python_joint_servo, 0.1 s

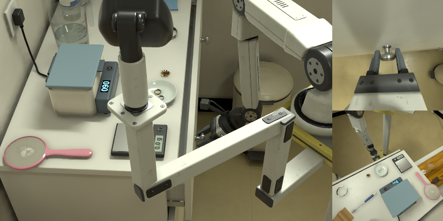R joints 16 89 105 -52 -56 -15, 461 26 70, 53 53 -67, 71 -70 0, 34. Camera -299 753 1239, 56 -44 -71, -65 -76 -4
arm.servo_j([0.286, 1.558, 1.828, -0.915, -0.976, -0.258])
arm.gripper.move(0.034)

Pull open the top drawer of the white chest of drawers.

arm.servo_j([0.362, 1.560, 1.851, -0.965, -0.971, -0.298])
arm.gripper.move(0.024)
